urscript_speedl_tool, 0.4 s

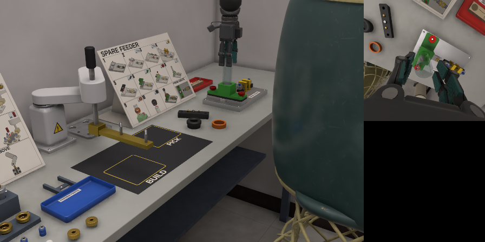R 181 411 1612, 0 100 0, 41 0 91, 54. Base. Camera 1449, 0 38 92, 100 0 0

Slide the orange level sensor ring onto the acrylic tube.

speedl(in_tool([-0.016, -0.075, -0.127, 0.00, 0.00, 0.00]), a=5)
rq_move(131)
set_base([0.000, 0.000, 0.000])
